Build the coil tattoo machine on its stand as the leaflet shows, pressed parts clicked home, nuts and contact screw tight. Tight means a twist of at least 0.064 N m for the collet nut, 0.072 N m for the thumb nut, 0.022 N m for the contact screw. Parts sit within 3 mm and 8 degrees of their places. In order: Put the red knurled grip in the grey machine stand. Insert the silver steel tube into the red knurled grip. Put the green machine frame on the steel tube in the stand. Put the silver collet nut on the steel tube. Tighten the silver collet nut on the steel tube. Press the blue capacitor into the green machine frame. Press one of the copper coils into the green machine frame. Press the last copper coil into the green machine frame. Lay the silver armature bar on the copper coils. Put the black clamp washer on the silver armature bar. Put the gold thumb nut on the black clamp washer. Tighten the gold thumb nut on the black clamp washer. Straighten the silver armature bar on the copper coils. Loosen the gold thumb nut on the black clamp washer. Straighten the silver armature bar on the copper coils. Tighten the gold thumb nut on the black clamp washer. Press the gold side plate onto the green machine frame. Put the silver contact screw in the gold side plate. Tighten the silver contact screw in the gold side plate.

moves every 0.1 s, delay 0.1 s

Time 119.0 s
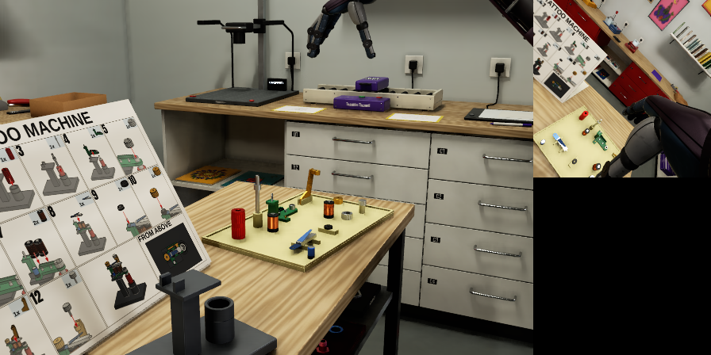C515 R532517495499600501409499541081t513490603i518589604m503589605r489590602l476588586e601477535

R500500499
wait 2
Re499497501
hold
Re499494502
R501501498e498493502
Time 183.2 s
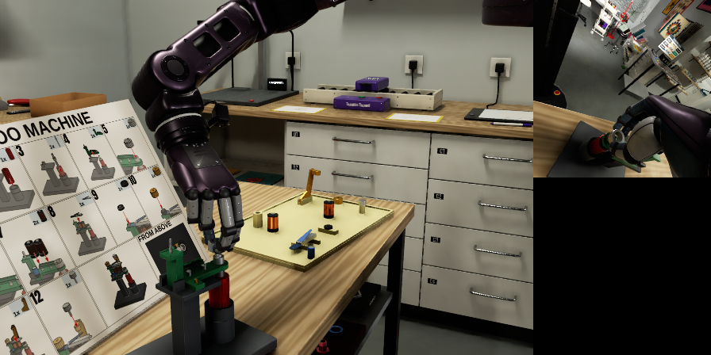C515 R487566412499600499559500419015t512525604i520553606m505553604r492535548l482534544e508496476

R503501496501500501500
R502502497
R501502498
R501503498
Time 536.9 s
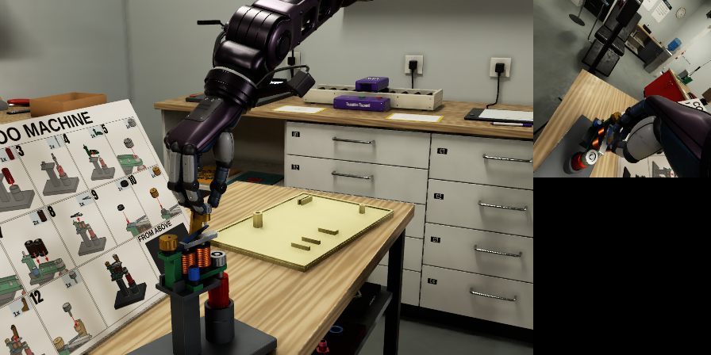C515 R484553407499600501418500443008t513528604i520550605m505549605r492534549l482534544e539485472

R500499498500547501500t500507498i500496499m500495498l500501499
R500500498500550501500i500497499r500501499e500509470
R501500499500549500500t500505499i500498499m500496498e501507464
R501500499501533500500t500503499i500499499m500497498r500501501l500500501
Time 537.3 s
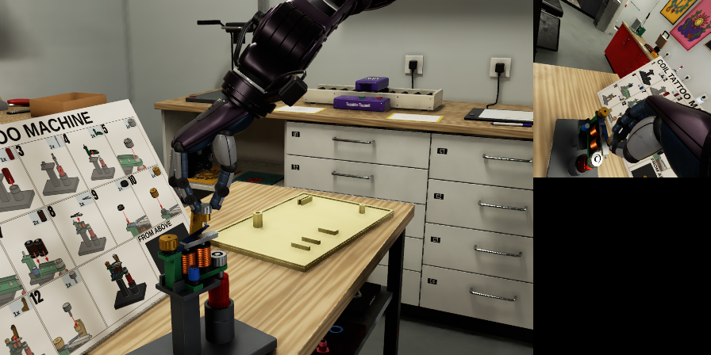C515 R483553406499600500400499504009t512527604i520549605m505548606r491535548l482534543e539489462

Rm500498499r500500502l500500502
Rt500503499i499500500r500499503l500499503
Rt501507498i500499500m500496498
Rt501511497i499497499m500494497r500500501l501500500
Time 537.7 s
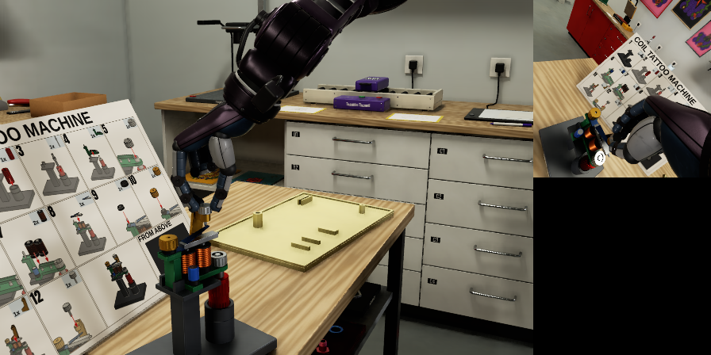C515 R483553406499600501403499524010t512526604i520550605m505548605r492535550l482534545e539490458

Rt501512497i499495499r500501498l500501498
hold
R501500499
Rt501509498i500497499r500501498
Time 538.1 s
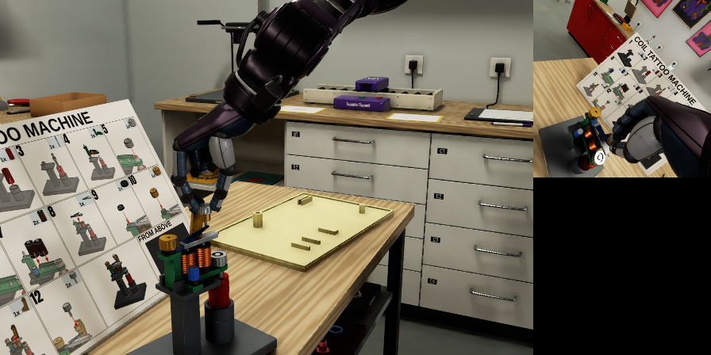C515 R483553406499600501403499524009t512527604i520549605m506548605r492535548l482535544e539490458

Rt500505499i500499500m499496499l500500499
Rt500503499m499497499r499500500l501500500
Rr500499502l501499501
Rt500503499i500500499m500498499r500499503l501499502
R501501499500502500500t500502500m500499500r500500501l500500501
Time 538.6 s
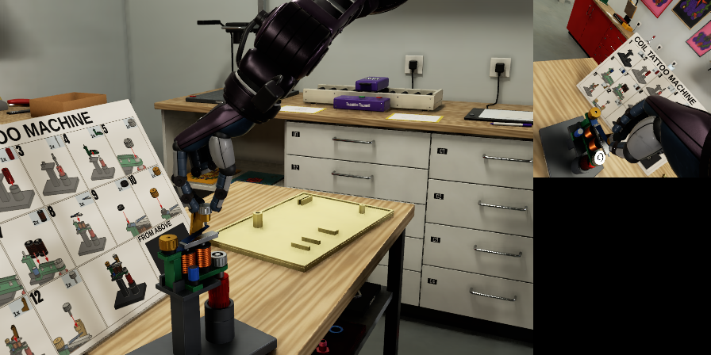C515 R483553406499600501403499524010t512526604i520549606m505548605r491535549l482534544e539490458

R501501499500505500500t500501500i500500501m501500500r500500499l500500499
R500499499500494500500t500498500i500502501m500502500
R500496499500469500500t500496500i500504500m500504500l500500499
R501495499500448500500t501491500i500510499m500512500r500500501l500500501e497489540
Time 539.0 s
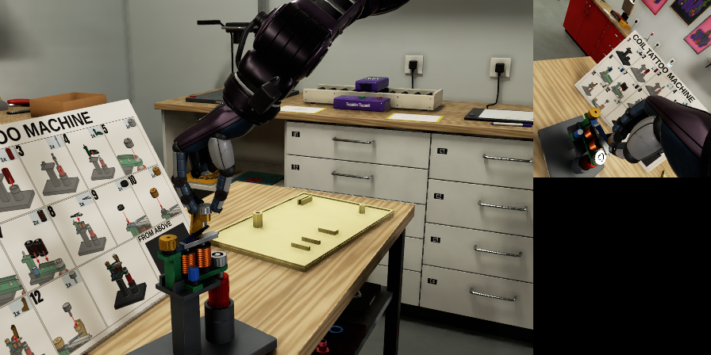C515 R483553406499600501402499519013t512525605i520551606m505549605r492535548l482534544e539489461

R502496501500439500500t501491500i500510500m500513500r500500503l500499502e498485538
R502498502499443499500t501495500m500509500l500499504e498483525
R501498501499453500500i500503500m500503500e499486512
R500498499499461500500r500500502e500495504
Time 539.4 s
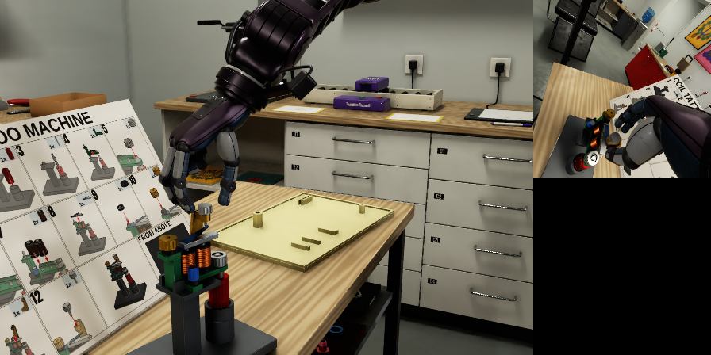C515 R484552407500600501417500444032t513517605i520561606m505562605r492535551l482533546e538483472

R500498499499464500500l500500501
R500500499499464500500r500500502l501500501
R501502499500463501500l501500501
R501504498500462501500t500502500i500498500m500498500r500499503l501500502
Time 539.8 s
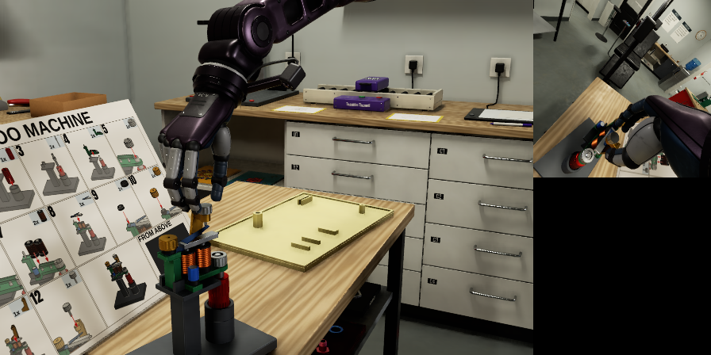C515 R483552407500600500455500411032t513517605i520561605m505561605r492535553l482533548e539488469

R502504498499470500500t500510500i500491500m500491500l500500502
R503502498499485500500t500506499i500497499m500497499r500499501l500500501
Rt500505500i500495500m500495500r500500501
Rt500504500i500495500m500495500
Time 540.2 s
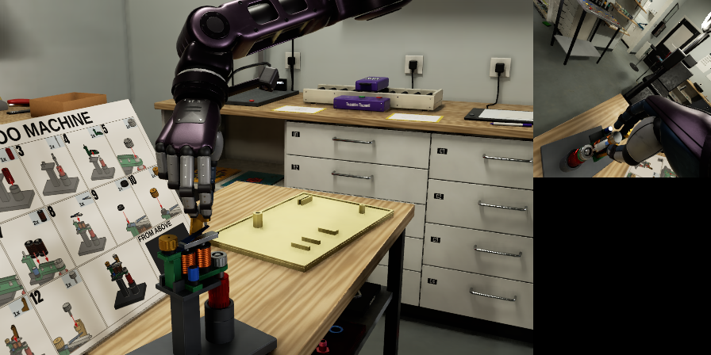C515 R484553406500600499486499401019t513524604i520556605m505556605r492534555l482533550e540492461

R501499500t500503500i500496500m500496500
Rt500504500i500496500m500496500
Rt500504499i499498499m500498499r500500499
Rt501508498i499495499m500496499r500500497l500500498
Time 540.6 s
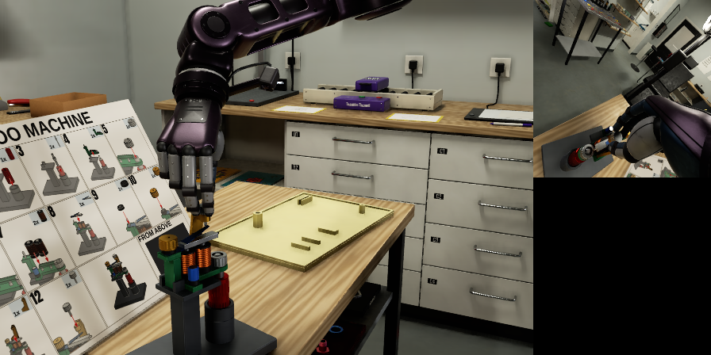C515 R484553407500600499486499401012t513527605i520552605m505551605r492534556l482533550e540491461

Rt501512496i499494498m500495498
Rl501500498
R501499499501510500500i499494498m500495498r500500498l501500498
R500499499501526500500r500500498
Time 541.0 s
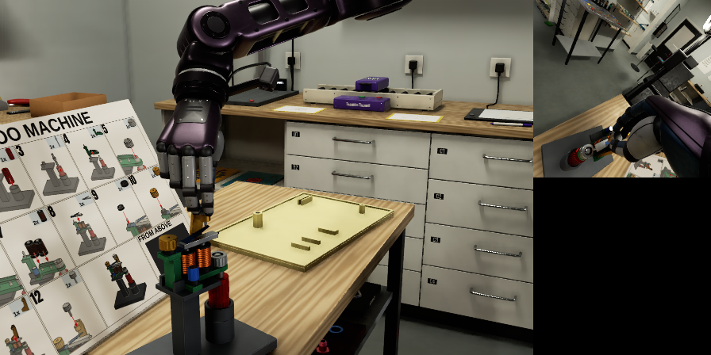C515 R484553407500600499485499401009t513529604i520550605m505550605r492534553l482533548e540491463

R501499499500536501500r500500498l500500498e497483530
R502499499499537501500r500500498l500500498
R503499499499535500500
R503499498499535499500r500500498l500500498e497487502
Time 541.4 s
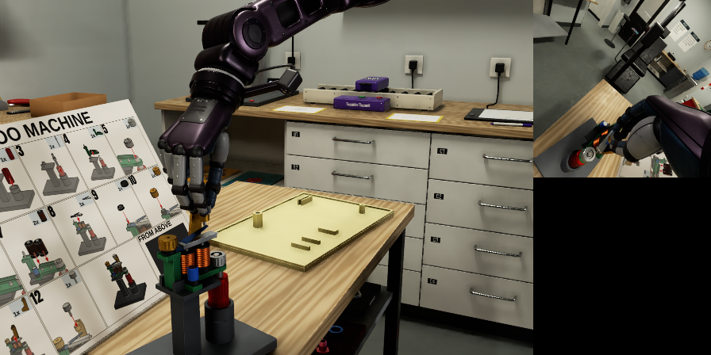C515 R483553407498600500442499418008t513529604i520550605m505549605r492534551l482533545e538483471

R502499498500537499500
R501499499500540500500
R501499499500543501500r500501498l500501499
R500499498500547501500e500509479
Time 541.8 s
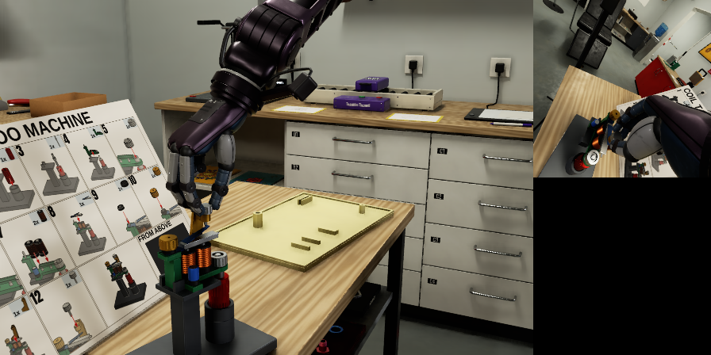C515 R484553406500600501409500458008t513529604i520550605m505549605r492534549l482533544e538484469

R500499498500550500500e500508469
R500499498500550500500t501509498i499495499m500496499e501508463
R501499498500537500500t500504499i500498499m500499499
R501499499501519500500t500499500i500501500m500501500
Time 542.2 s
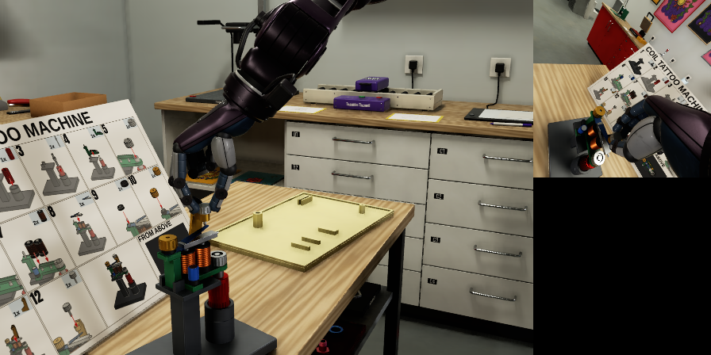C515 R483553406499600500402499522009t512528604i520550605m506549605r492535548l482534543e538487457

R501498500501489500500t501498500i500503500m500503500
R501495500500460500500t501496500i500505500m500505500
R501495501500442499500t501491500i500510500m500511500r500500502l500500502e498486542
R502497501500437499500t500491500m500509500r500499505l500499503e498482533
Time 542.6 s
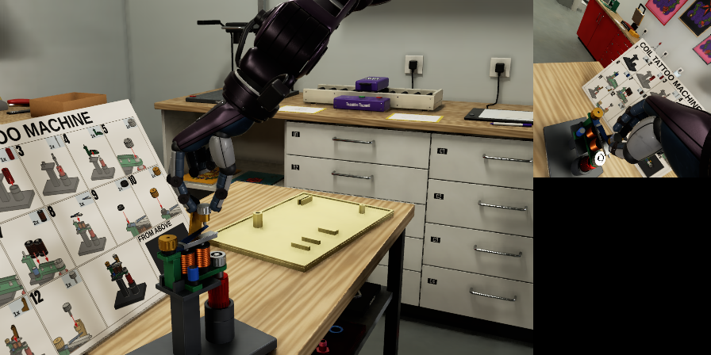C515 R483552406499600501400499496016t513525604i520554605m506553605r492535548l482534543e538485466

R502498500500446500500t500494500e499483519
R500498499499457500500l500499504
R500499499499464500500r500500502
R500500499499467500500l500500503
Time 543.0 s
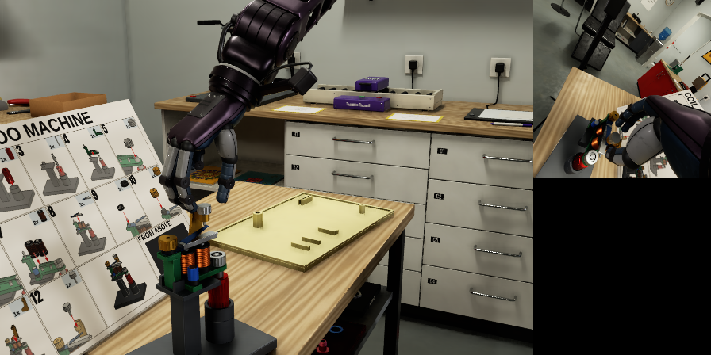C515 R484552406500600501427500432031t513518604i520561605m506561605r492534552l482533547e538481471

R500501500499466500500r500500502
R500501499500463501500r500500502e506530486
R501503499500462501500t500501500m500499500e505526472
R503503498500471500500t500511500i500489500m500489500e502514472
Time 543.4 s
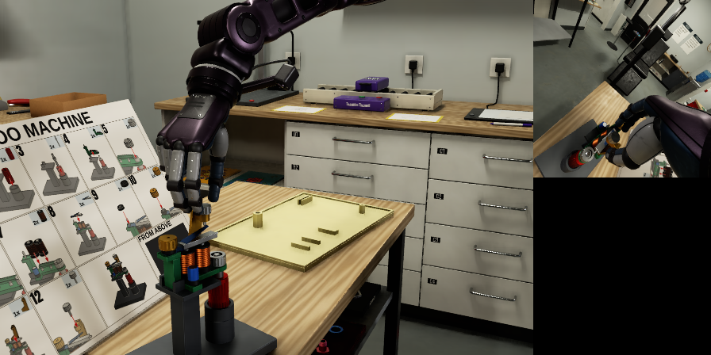C515 R483552407499600500468500405031t512517604i520561605m506561605r492534555l482533549e539491466

R503501498499485500500t500505499i500499500m500498500e501504483
Rt500504500i500496500m500496500
Rt500503500i500495500m500495500
Rt500502500i500496500m500495500
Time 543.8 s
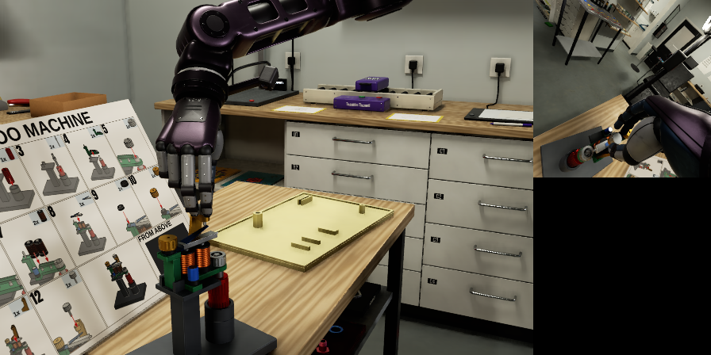C515 R484553407500600499487498401020t512524604i520557605m506556605r492534555l482533549e540492461

R501500499t500503500i500495500m500495500
Ri500499500m500499500
Rt501506499i499497499m500497499r500500499
Rt501510497i499495498m499496498r500500497l501500498
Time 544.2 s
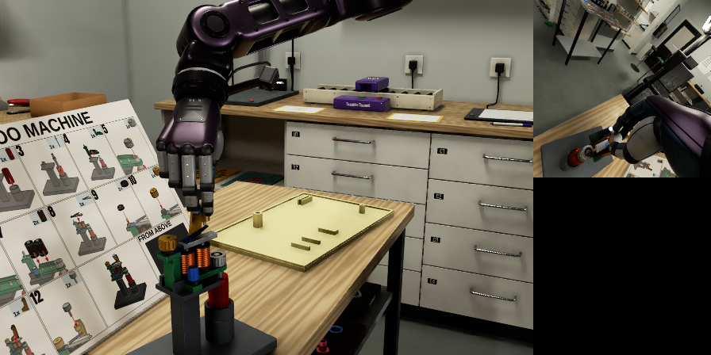C515 R484553407499600499486499401012t513526604i520551605m506551605r492534555l482533549e540492461

Rt500505498i499497499m500497498
R501500499501511500500t500506499m500497499
R500500499501527500500t500506498i500496499m500497499r500500498l500500498
R501499500500537500500t501508498r500500498
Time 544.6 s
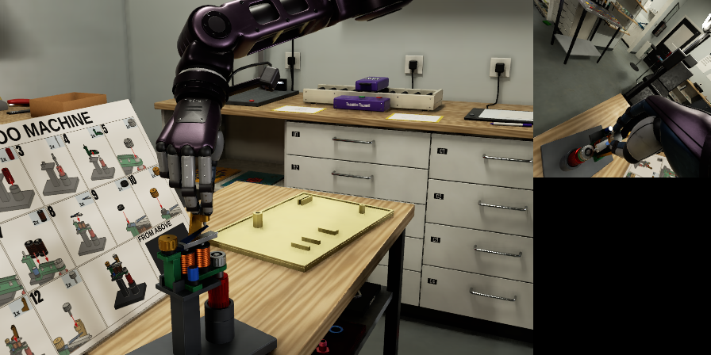C515 R484553407500600500476500403010t513528604i520550605m506550604r492534552l483533548e540491466

R502499500499539500500t501509497m500497499r500500498l500500498
R502500498499538500500t501510497i499495498m500496498r500500498l500501498
R502500497500538500500i498494498r499500498
R501499498500539500500m499495498l500501498
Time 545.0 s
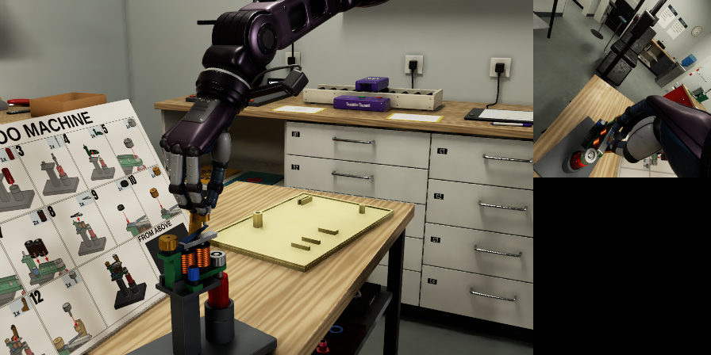C515 R483553407499600500431500428008t513529604i520550605m506550604r492534550l482533545e539485472

R501499498500542500500r500501498
R500499498499546501500
R500499498500549501500
R500499499500551500500e500508467
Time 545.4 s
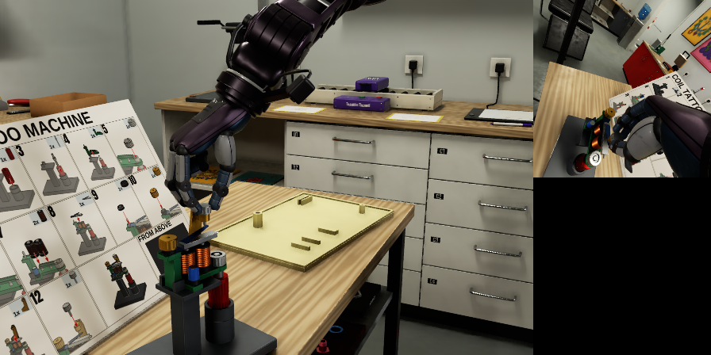C515 R483553406499600500402499479008t512528604i520550605m505549604r492534548l482534544e539488467

R501499499501545500500m500497499r499501499l500501499e501505465
R501499499501528500500
hold
hold
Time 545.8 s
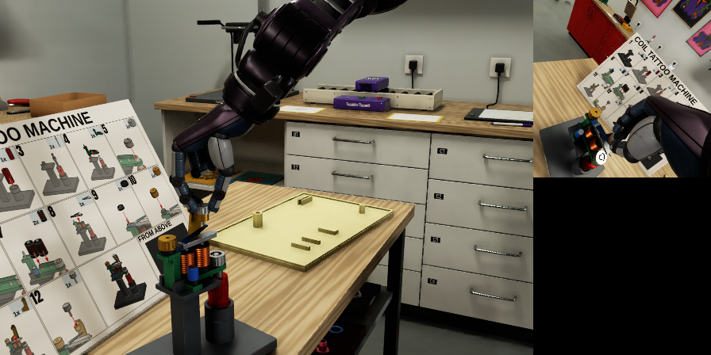C515 R483553406499600501404499528008t512528604i520550605m505549605r491535547l482535543e539490457

hold
R501499500500503500500i499495499r500501500
R501499499500502500500t501504499i500498500m500499500e499496498
R501497499500482500500t500499500i500501500m500501500r500499500e497491515
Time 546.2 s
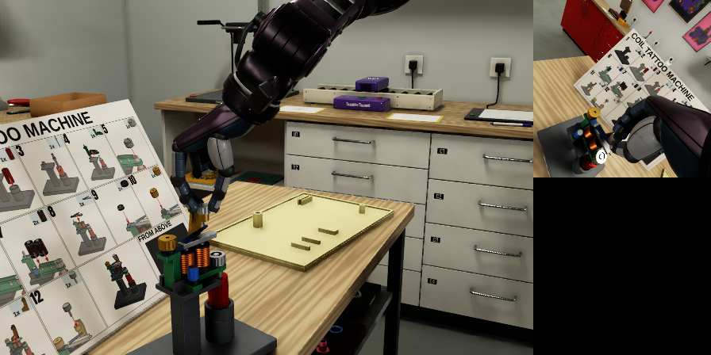C515 R483553406500600500405499531009t512528604i520550605m505549605r491536547l482535543e539489457

R501494499500459500500t500497500i500503500m500503500r500499500e496488534
R502495500500445500500t500496500i500505500m500505500e498488540
R502498501500443500500t500491500i500509500m500510500r500500502l500499501e500489533
R502501500500450500500i500508500r500499503l500498505e501490521
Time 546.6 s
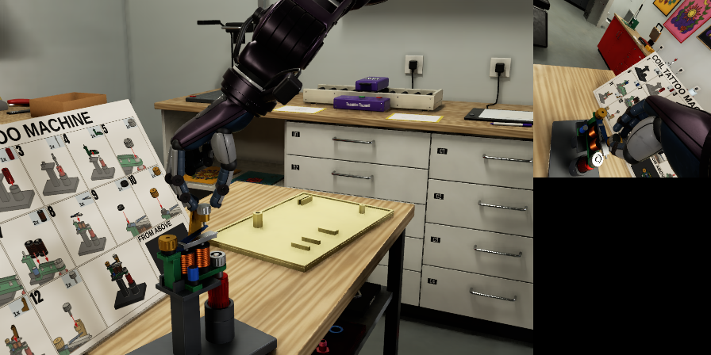C515 R483552406500600501403500475016t512525604i520554605m505553605r491535547l482535543e538485470

R502503499499459500500r500499506l500499504
R501504499499464500500t501503500i500498500m501498500r500499507l501499506
R500502499499475500500t501506500i500492500m501490500
R500500499499488500500i500490500
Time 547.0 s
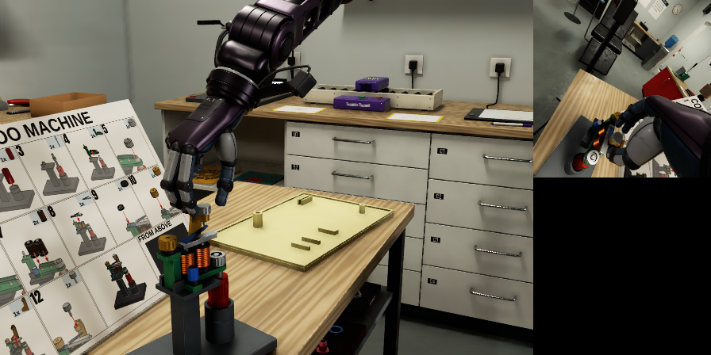C515 R484553406499600500432500427026t512520604i520558605m505559605r492533554l482533548e538484472

R501499499t500504500i500495500m500495500
Rt500503500i500497500m500498500
Rt500503500m500499500
Rt500503500
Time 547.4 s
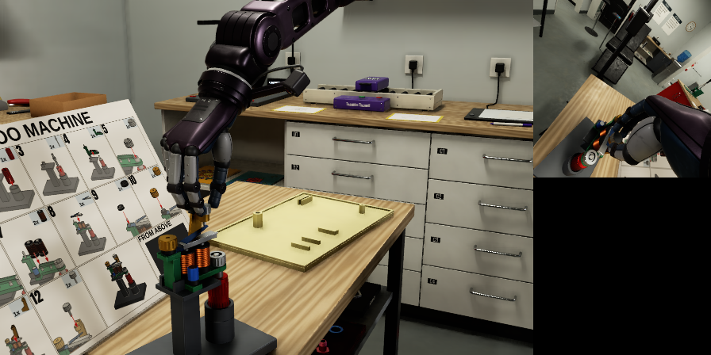C515 R484553406499600499436499423013t513525604i520551605m505551605r491534555l482533550e538485472

Rt500501499i500499499
Rt500505499i499497499m500497499r500500498l500500499
Rt500506498i499496499m500496498l500500498
Rt500507498r500500497
R502500499501510500500i500495499m499495498l501500498e500501501
R502500499501523500500r500500498l501500498e502508503
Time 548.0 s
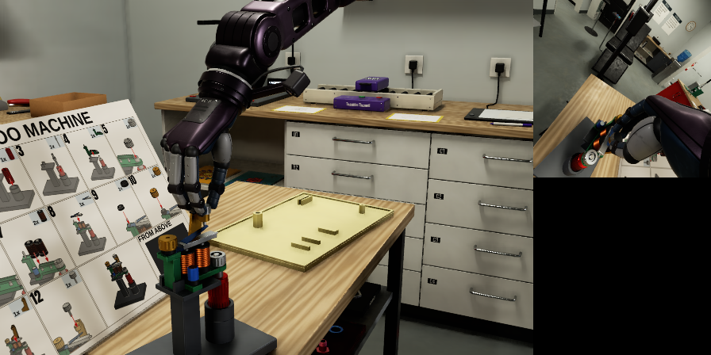C515 R484553406500600499435499424010t513528604i519550605m506550605r492534553l482533548e538485472

R501499499500534501500t501507498r500500498e504512500
R501499499500540501500t502508497m500495498r500500498l500500498e503512494
R500499499500542501500t502509497i499495498r500500498l500500498
R500499499500543501500m500495498r500500498
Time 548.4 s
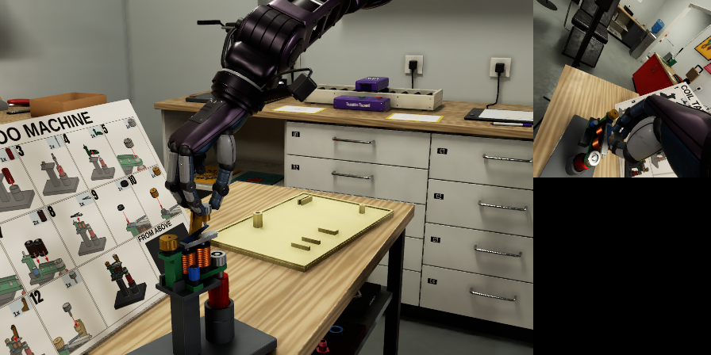C515 R483553406499600500408500462009t513528603i520549605m505549605r492533551l483533546e539489470

R501499498500537501500r500501498l500500498
R501499498500522500500t501510497r500501498
R501499499
hold
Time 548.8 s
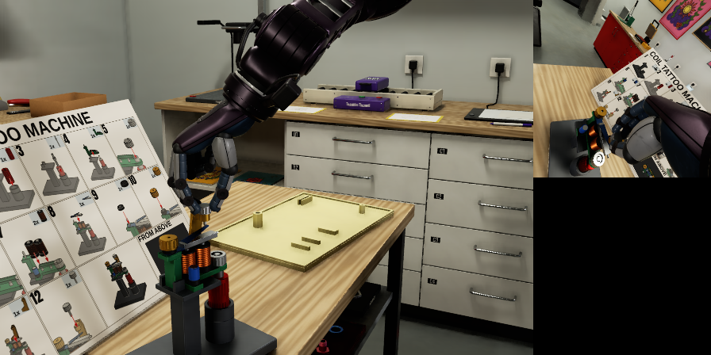C515 R483553406499600500400499503008t513528604i520549605m505549605r492534548l482533544e540492464

hold
hold
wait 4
R501498499500503500500t500506499i499497499m500497499l500501500
Rt500501500i500499500m500499500l500501500
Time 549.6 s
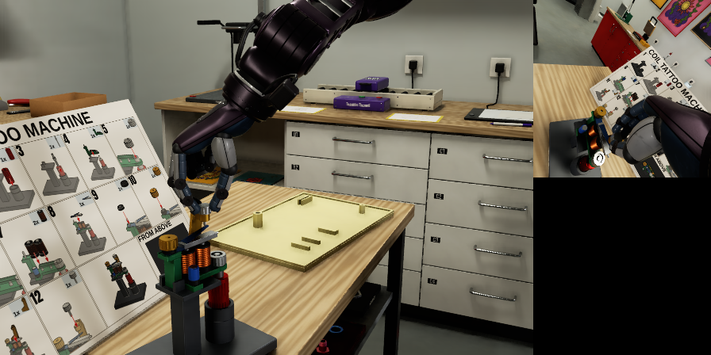C515 R483553406499600500400499503009t513528604i520549605m505549605r492534548l482533544e540492464

R501496499501486500500t500498500i500502500m500502500l500499500
R502493499501466500500t500497500i500504500m500504500l500499500e498488523
R502495500500454500500t500492500i501511500m500510500r500500501l500499501e499486527
R502499501499452500500i500511500m500510500r500500503l500500503e500488520
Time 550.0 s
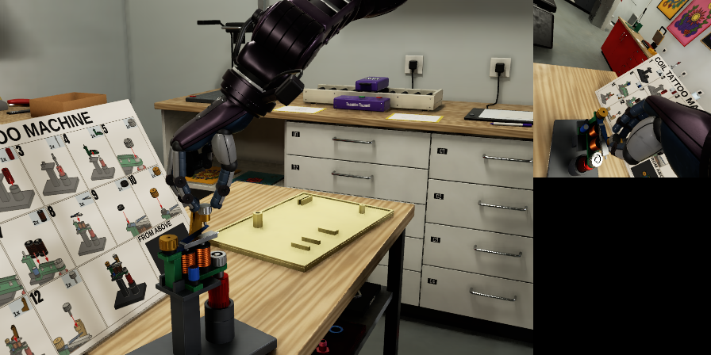C515 R483552406499600501403500476014t513525604i520551605m505552605r492534548l482533544e539488470

R501503500499456500500e499489510
R500504499499461500500r500501504l501500504
R499503498499469500500t500506500i499490500m500492500r500500505l501500504
R500501498499482501500t500506500m500490500
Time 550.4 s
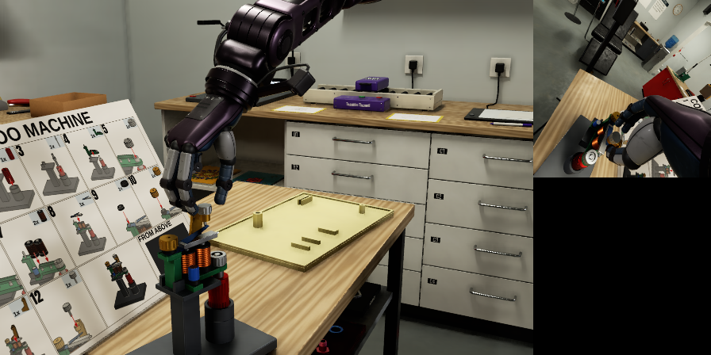C515 R483553407500600500433500426030t512518604i520561605m505560605r492535552l482533547e539486472

Ri500493500m500493500
Rt500504500i500496500m500496500
R501499499
Rt500503500
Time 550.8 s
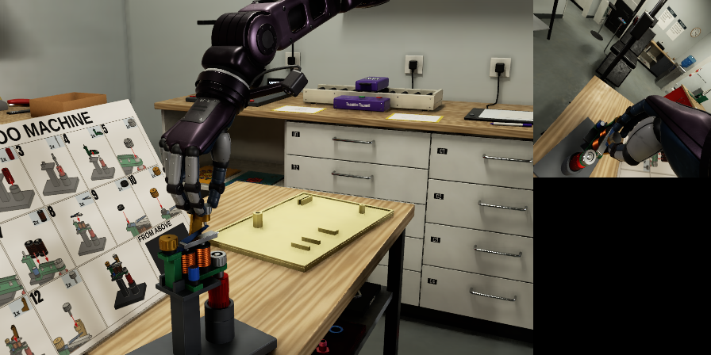C515 R483553407499600499441499419014t513525604i520551605m505551605r492534555l482533550e539487472

Rt500499500
Rt500504499i500498499m500498499r500500499
Rt501509497i499496498m500496498r500500497l500500498
Rt501505499i499497499m500498499
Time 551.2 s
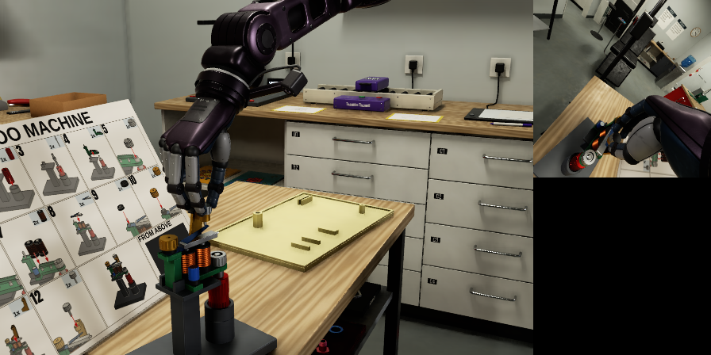C515 R483553406499600499441499420010t513526604i520550605m505549604r492534554l482533550e539487472

R502500499501505500500t500504499
R502500499501518500500t500504499i500497499m500499500r500500498l500500498e501504504
R502499499500531500500t500506499i500496499r500500498e503511504
R502499499500539500500t501507498i500495499m500497499r500500498l501500498
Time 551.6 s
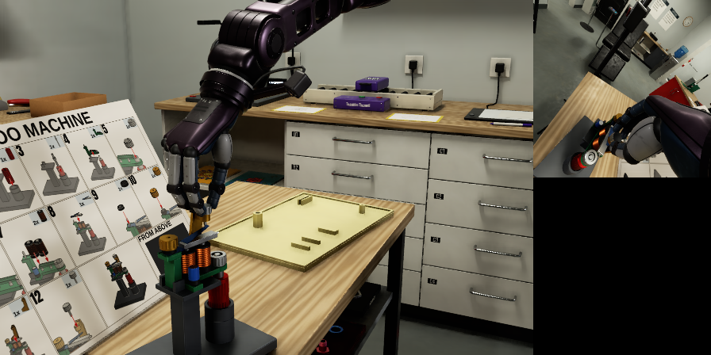C515 R483553406500600500424500434010t512527604i520549605m505549604r492534552l482533547e540489473

R502499499500543501500t502508498i499495499r500500498l501501498
R501499498500544501500t502508498i499494498m500495498r500500498
R501499498500541501500t502509498i498494498r500500498l500500498
R501499498500527500500t503510497i498493498m500495498r500501498l500500498
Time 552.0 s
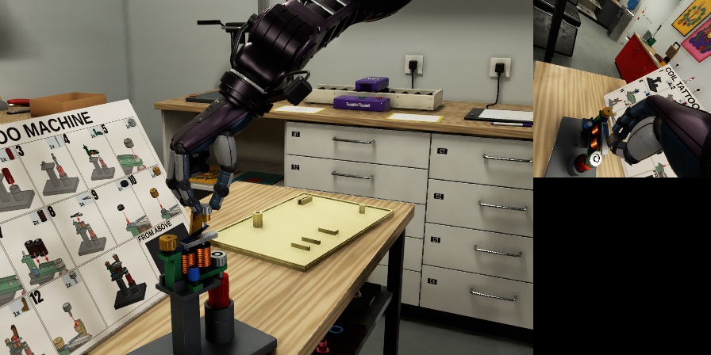C515 R483553406499600500401499487008t511527604i520549605m505548604r492534549l483533545e540493467

R502499499
R501499500501502500500t504508498i499495499m500497499l500501499
Rt504505499i500497499m500498500r499501499
Rt504504499r499501500l500501501
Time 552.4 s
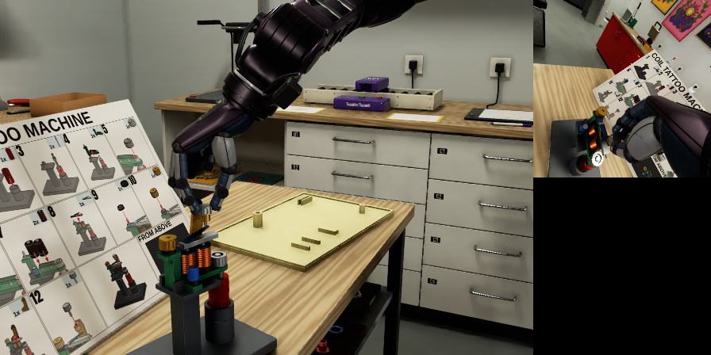C515 R483553406499600500400499497009t511527604i520549606m505548605r492535548l482534543e540494466

R502499499500502500500t502502499i499499499m500499499
R502500499500504500500t499501500i499500500m500500499r501499500l500499500
R502498498500495500500t499499500i499502500m500502500r501499500
R501495499500475500500t499496500i500504500m500504500e498491517
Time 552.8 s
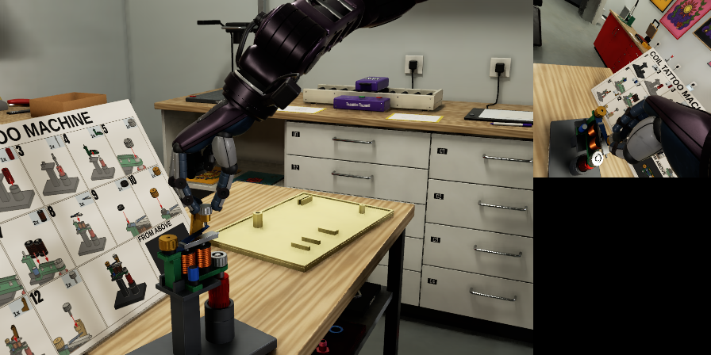C515 R483553406499600500400499497011t511526604i520550606m505549604r492535548l482534544e541494466

R501494500500459500500t501490500i500512500m500512500r500500502l500500501e498486524
R502497501500452500500i500511500m500512500r500500503l500500503e498487521
R502500500500453500500t501495500i500507500m500509501r499499503l501499503e498489512
R500503500500458500500t501499500m500503501r500498503l500499504e498493503
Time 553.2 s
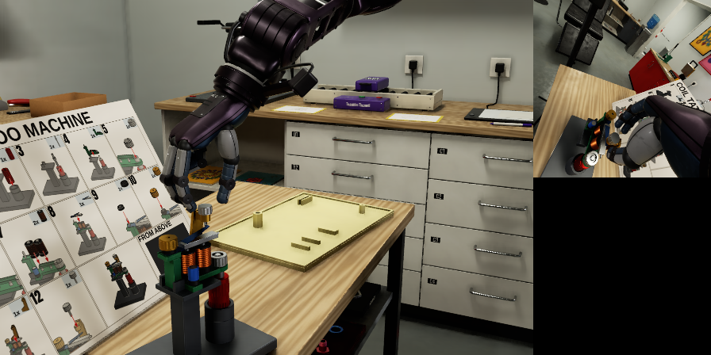C515 R484552407500600501420500440031t512517604i520561606m505561605r492535551l482533546e540489473

R499503499499463500500t501508500i500494500m500496500r500499505l500500504e499500496
R500502499499476500500t501507500i500489500m500489500r500500504e501504495
Ri500494500
Rt500504500i500494500m500495500
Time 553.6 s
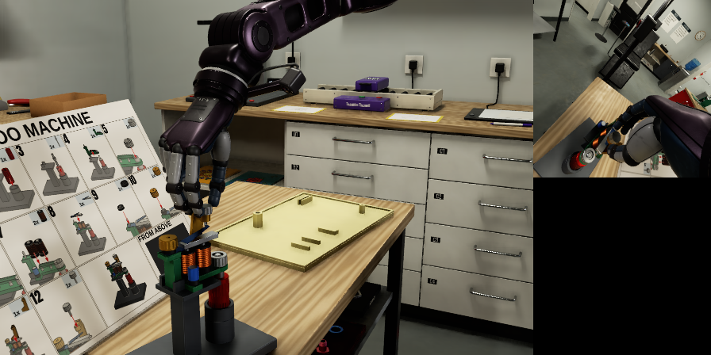C515 R484553407499600500446499416017t513524604i520553606m506553605r492534555l482533550e540489472

R501500499t500503500m500497500
Rt500503500
Rt500501499i500497499m500499499
Rt500505498i499496498m500497498r500500499l500500499
